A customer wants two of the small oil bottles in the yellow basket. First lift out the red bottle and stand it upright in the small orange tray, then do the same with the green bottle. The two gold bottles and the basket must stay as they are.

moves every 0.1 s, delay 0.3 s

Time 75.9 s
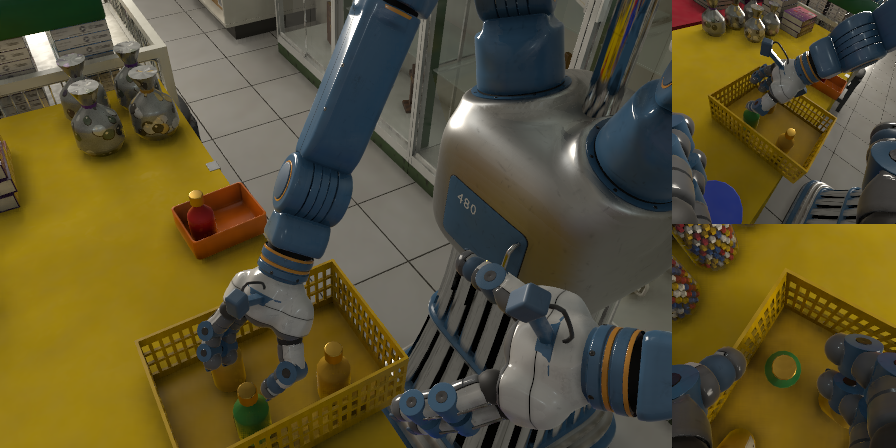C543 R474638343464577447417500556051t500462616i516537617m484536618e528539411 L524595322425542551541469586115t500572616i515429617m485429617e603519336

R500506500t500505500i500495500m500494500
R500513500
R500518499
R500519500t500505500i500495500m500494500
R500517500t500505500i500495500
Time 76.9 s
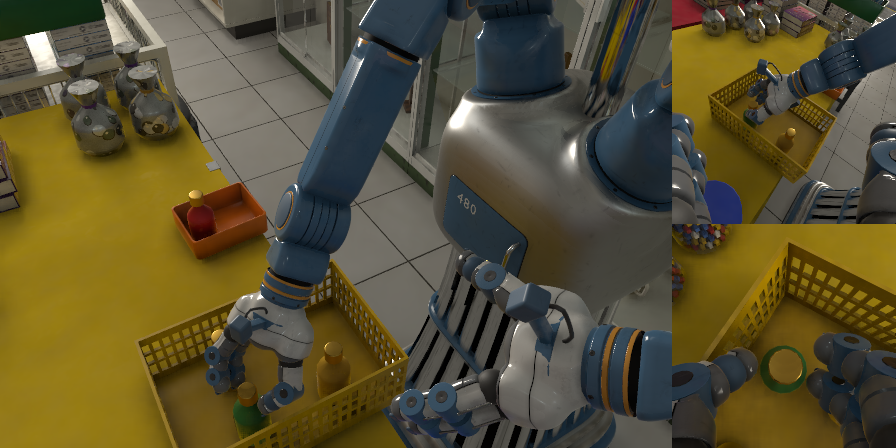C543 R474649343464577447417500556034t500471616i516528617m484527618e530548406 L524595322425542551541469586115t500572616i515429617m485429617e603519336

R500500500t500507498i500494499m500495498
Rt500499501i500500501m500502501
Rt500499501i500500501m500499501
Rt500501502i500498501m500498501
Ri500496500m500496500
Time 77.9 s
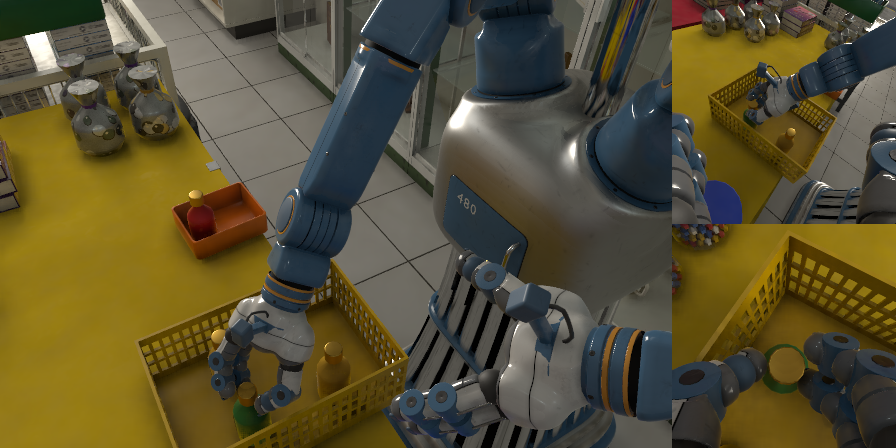C543 R474650343464577447417500556020t500478616i516521617m484520617e530548405 L524595322425542551541469586115t500572616i515429617m485429617e603519336

Rt500502498i500498499m500497498
Rt500507496i499496497m500494496
Rt500511494i499494496m500492495
Rt500512494i499493496m501492496
Rt500510495i500493497
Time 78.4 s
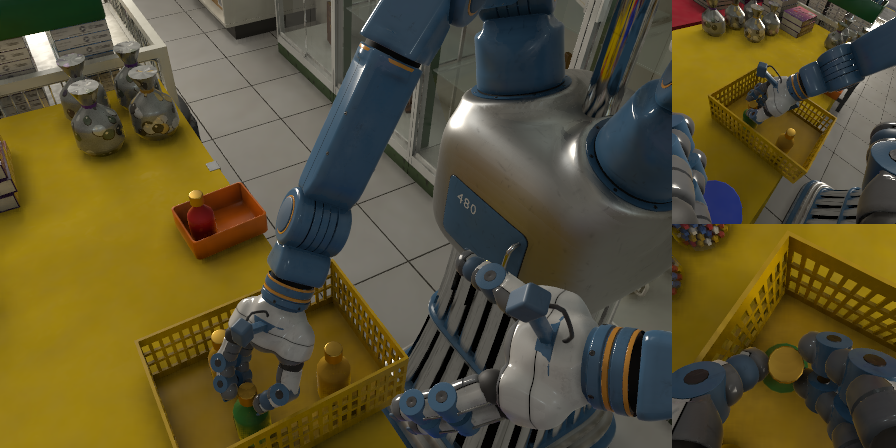C543 R474650343464577447417500556016t500479616i516519618m484518618e530548405 L524595322425542551541469586115t500572616i515429617m485429617e603519336

hold
hold
R500496500
R500491500
R501481501
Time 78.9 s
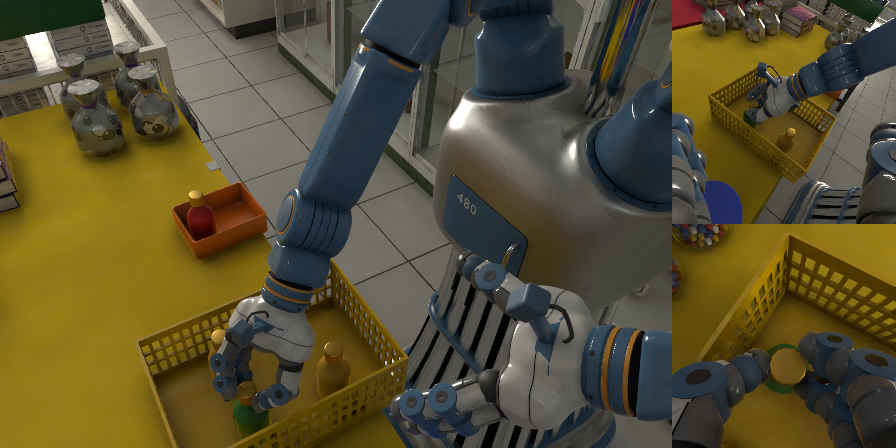C543 R474650343464577447417500556014t500481615i516519617m484517617e530548405 L524595322425542551541469586115t500572616i515429617m485429617e603519336

R501472501
R501468500
R500471501
R500481500i498492496m502492496
hold
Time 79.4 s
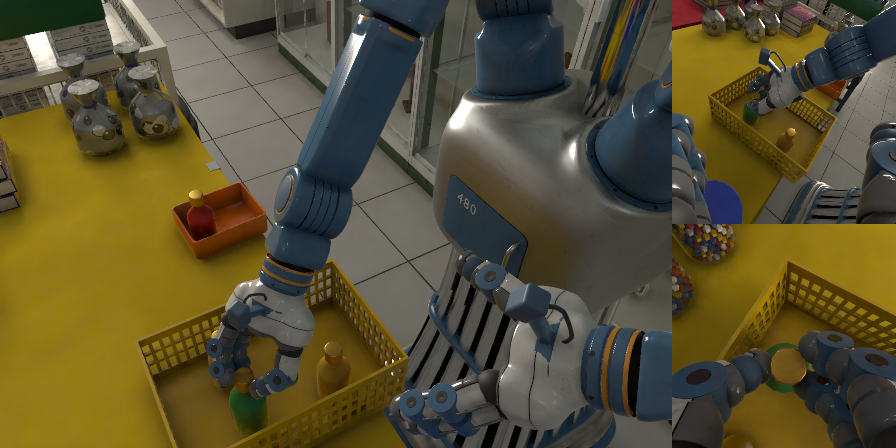C543 R474641343464577447417500556014t500482615i516519617m484517617e530542409 L524595322425542551541469586115t500572616i515429617m485429617e603519336

hold
hold
hold
hold
R500488500
R500475501
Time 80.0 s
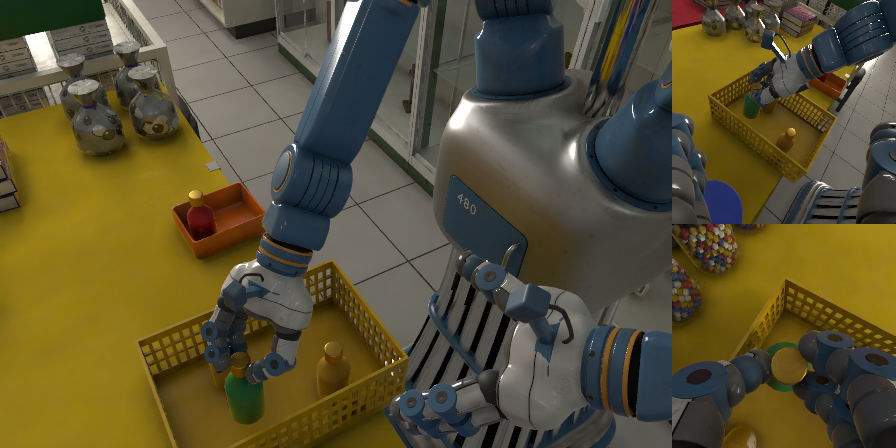C543 R474635343464577447417500556013t500482615i517519617m484517617e528537413 L524595322425542551541469586115t500572616i515429617m485429617e603519336

R500463505500502500500i497492496
R499458511500505500500
R496463525500508499500
R493473540500509499500
R490486549501509500500
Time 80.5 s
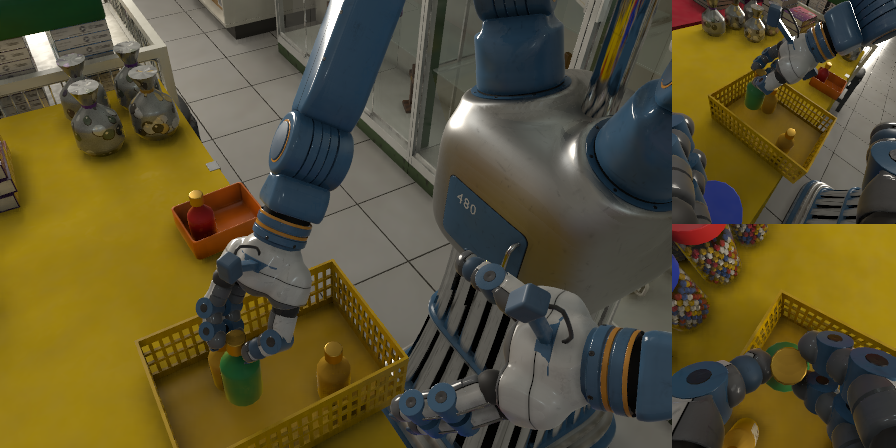C543 R474623345463577448418500558013t500482615i516519617m484517617e527530419 L524595322425542551541469586115t500572616i515429617m485429617e603519336

R490495552501510500500
R490499553501510499500t500508496i496492496m503492496e513485509
R490499552500510499500e507487511
R489500553500510500500e506489510
R490500553501509500500e505491510
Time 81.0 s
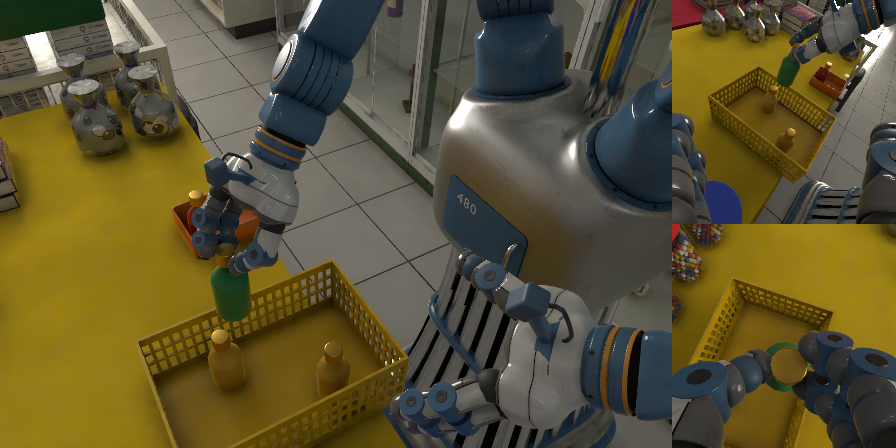C543 R470613369455577456430500571013t500482615i516519617m484517617e534516428 L524595322425542551541469586115t500572616i515429617m485429617e603519336

R491500553501509499500e503492512
R490500553501510499500e500493513
R490500553501510500500e498494513
R490501553501510500500
R490502552500510500500
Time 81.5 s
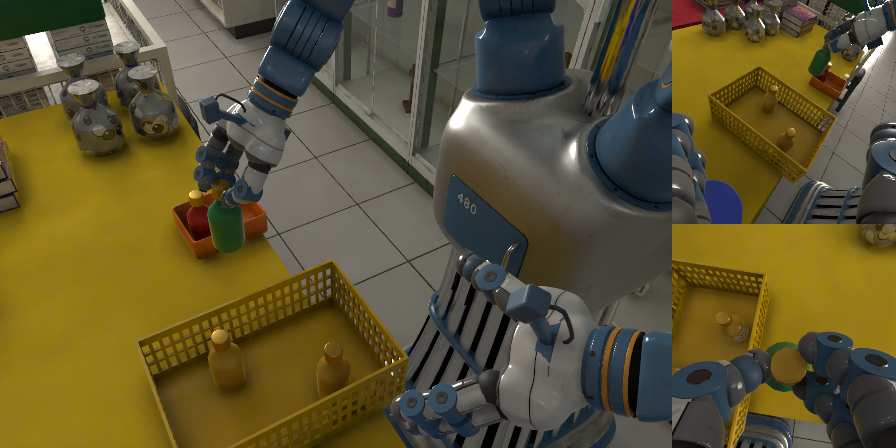C543 R464613398449578465444501583013t500482615i516519617m484517617e537510435 L524595322425542551541469586115t500572616i515429617m485429617e603519336

R490503552500510500500
R490504553501510499500
R490506551501509499500e486501516
R491509546501508500500m504492496e485504511
R493512538501508500500
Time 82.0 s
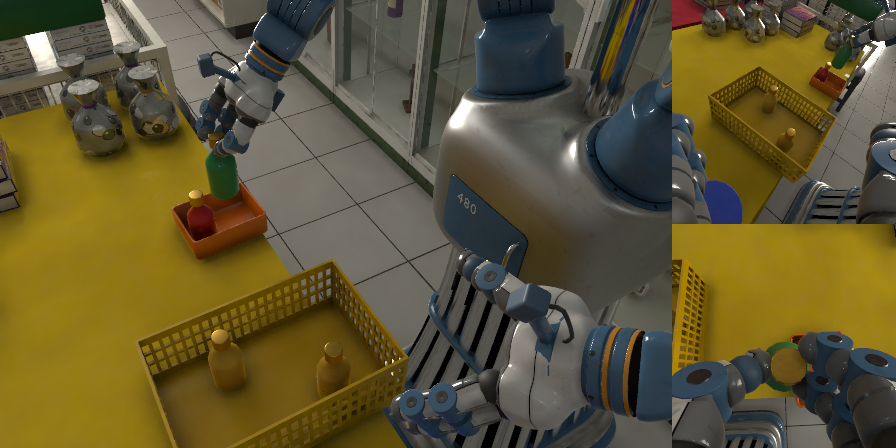C543 R458615430443579477462500593013t500482615i516519617m484517617e533508443 L524595322425542551541469586115t500572616i515429617m485429617e603519336

R496514525501506500500
R498514513500504500500
R500508505500502500500
R500502501
hold
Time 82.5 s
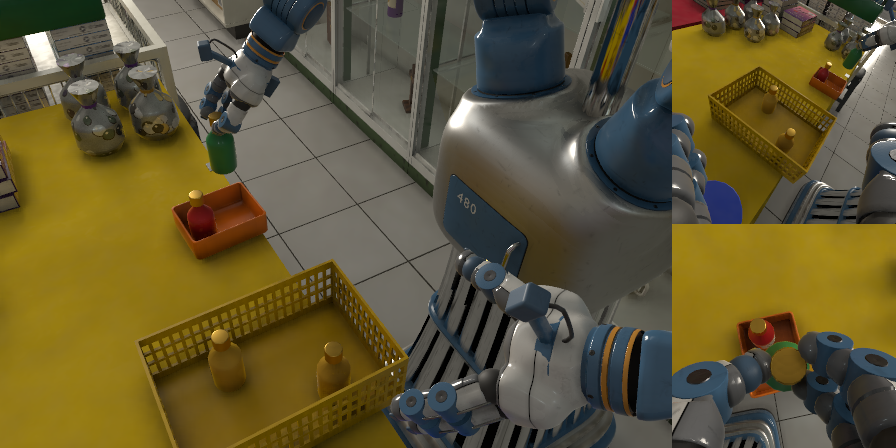C543 R455622448441579485474499597013t500482615i516519617m484516617e525512444 L524595322425542551541469586115t500572616i515429617m485429617e603519336

hold
R501511500
R501525501500500499500
R500537500501500499500
R500543500
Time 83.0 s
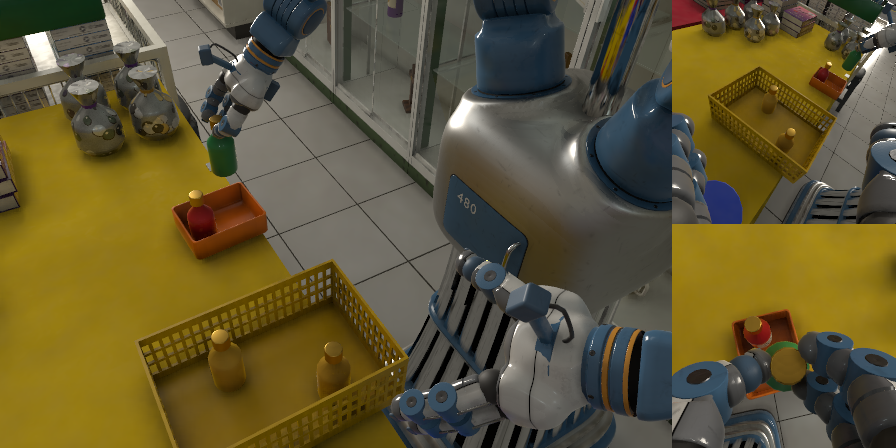C543 R455624448441579485475499597013t500482615i516519617m484516617e524515442 L524595322425542551541469586115t500572616i515429617m485429617e603519336

R501540500i495492496m505492496
R500531501500500500500e484529489
R501522501
R501515501
R501509500
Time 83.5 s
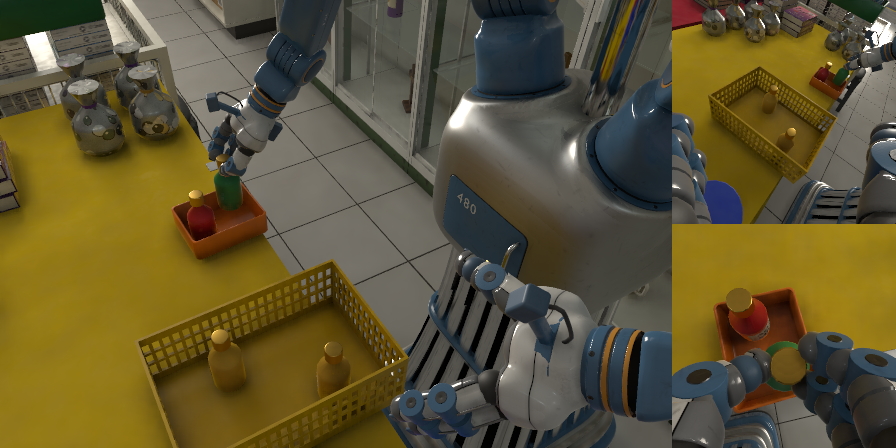C543 R455644448442580486475499597013t500482615i516518617m484516617e515531431 L524595322425542551541469586115t500572616i515429617m485429617e603519336

R501505500
hold
hold
R500500501t500506497i498493497m502494497
Rt500502499i499498499m501498499
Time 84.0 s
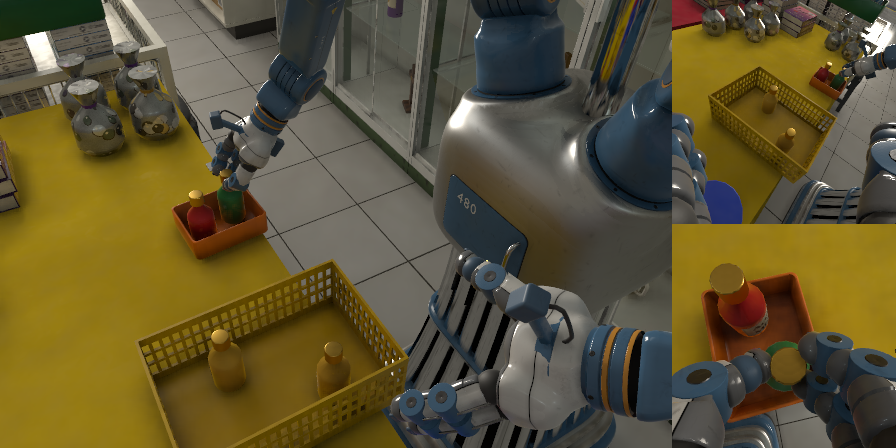C543 R455650448442580486475499597013t500481615i516518617m484516617e511538429 L524595322425542551541469586115t500572616i515429617m485429617e603519336

Rt500499500i500501500m500501500
Rt500499500
Rt500498500i499502500m500502500
Rt500498500i499503500m501503500
Rt500494500i499506500m501508500
R500498500t500487500i499512500m501514500
R500491500t500484500i499516500m501517500
R500482500t500481500i500519500m500519500
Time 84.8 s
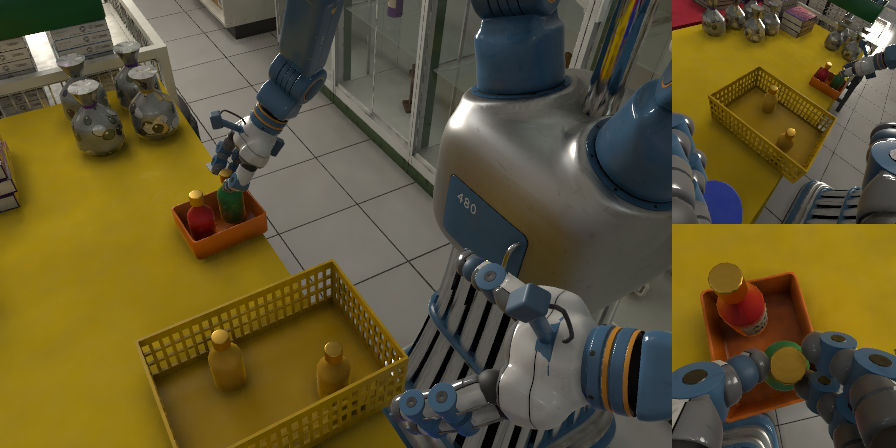C543 R455650448442580486475499597020t500478615i516522617m484520617e511538429 L524595322425542551541469586115t500572616i515429617m485429617e603519336

R500471501t500482500i500518500m500519500
R501461501
R505453504i500507500
R510452508m500504500
R518467515
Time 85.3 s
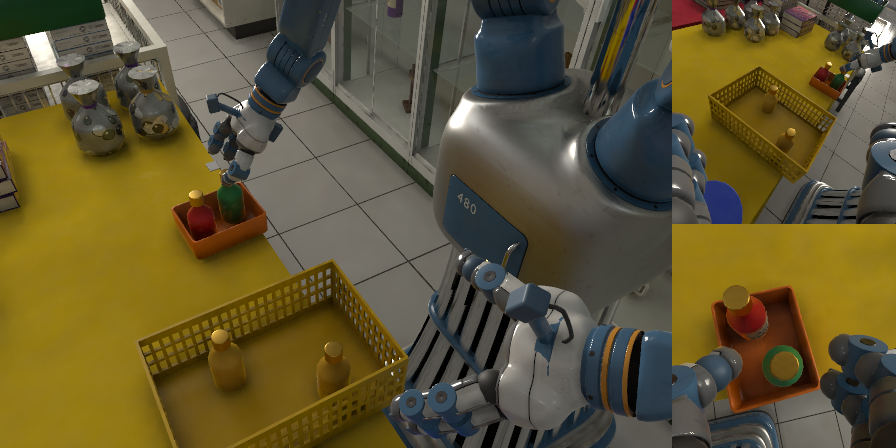C543 R455640448442580486475499597061t500457616i515541617m485541618e514531431 L524595322425542551541469586115t500572616i515429617m485429617e603519336

R523484521e515479522
R518488517e512484519
R510487509
R504491503
hold
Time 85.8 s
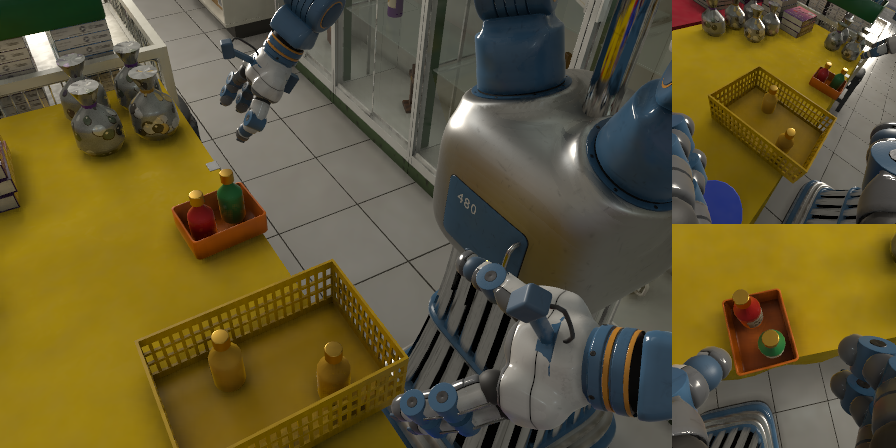C543 R463623456442580486475499597071t500452616i515546617m485546618e526512445 L524595322425542551541469586115t500572616i515429617m485429617e603519336

hold
R500500500
hold
hold
hold
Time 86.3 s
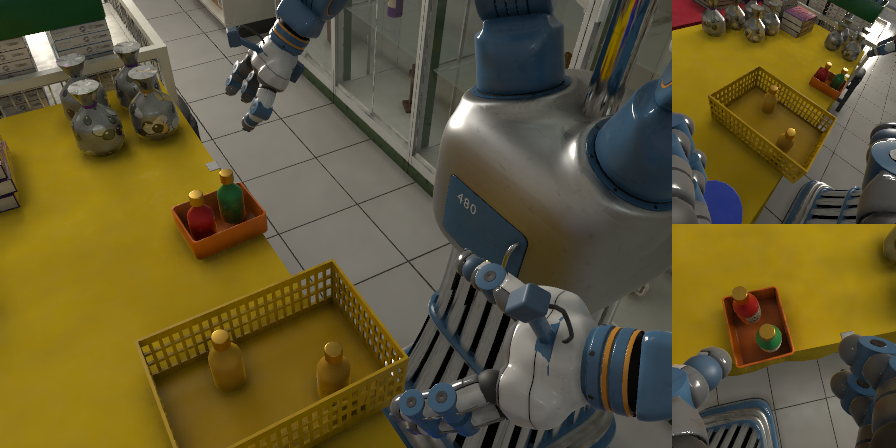C543 R465620457442580486475499597071t500452616i515546617m485546618e529508449 L524595322425542551541469586115t500572616i515429617m485429617e603519336

hold
hold
hold
hold
hold
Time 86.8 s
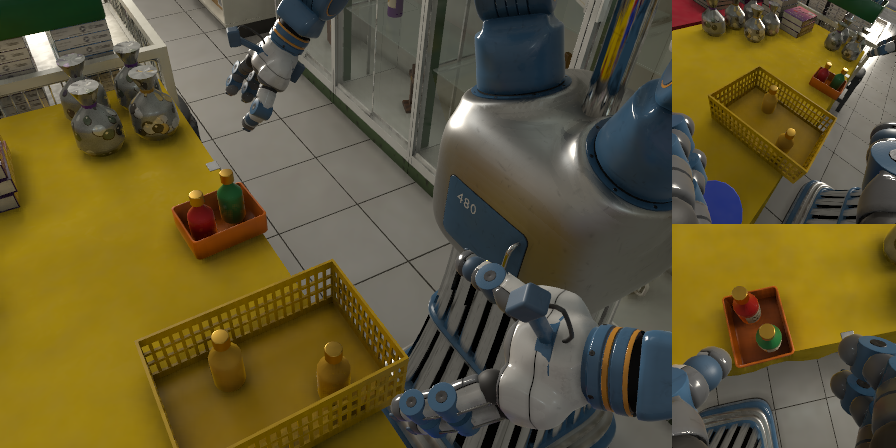C543 R465620457442580486475499597071t500452616i515546617m485546618e530508449 L524595322425542551541469586115t500572616i515429617m485429617e603519336

hold
hold
hold
hold
hold
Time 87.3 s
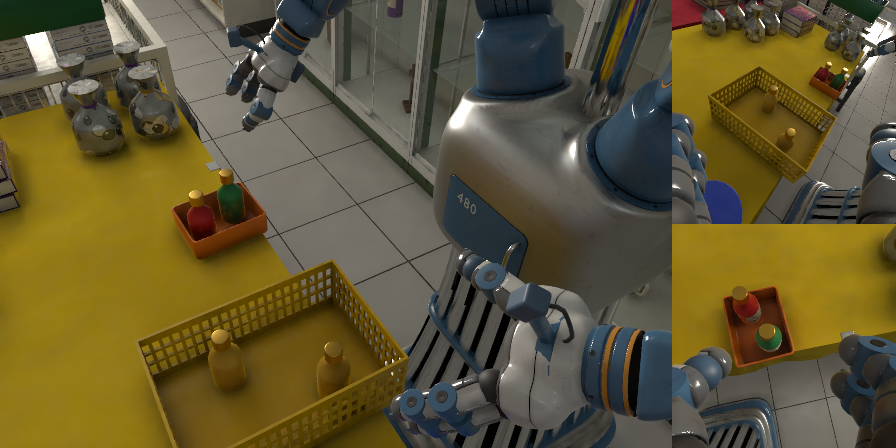C543 R465620457442580486475499597071t500452616i515546617m485546618e530508449 L524595322425542551541469586115t500572616i515429617m485429617e603519336

done
